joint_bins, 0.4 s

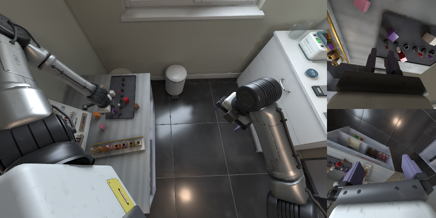R joints 62 8 -60 95 62 -115 73, 493 19 382, 0 0 -100, 0 -100 0, 94. L joints -29 94 -40 122 40 -34 24, 163 480 130, 0 0 -100, 58 82 0, 26. Torso joints 522. Base. Camera 198 45 857, 26 30 -92, 76 -65 0

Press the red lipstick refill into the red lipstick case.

128 128 128 128 128 128 128 255 133 122 156 85 216 126 30 71 128 128 128 128
